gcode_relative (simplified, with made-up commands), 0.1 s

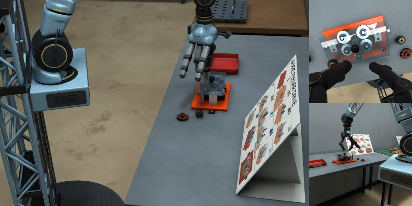R 615 -42 139, 0 0 -100, -61 -79 0, 36, tips 0 -31 175, 30 124 158, 0 29 178, -30 124 157. Camera 208 -1664 949, 11 86 -50, 99 -15 -5

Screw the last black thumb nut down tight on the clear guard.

G91 G1 X-3.9 Y-12.7 Z-1.7 A-0.1 B-0.2 C8.0 S36.5
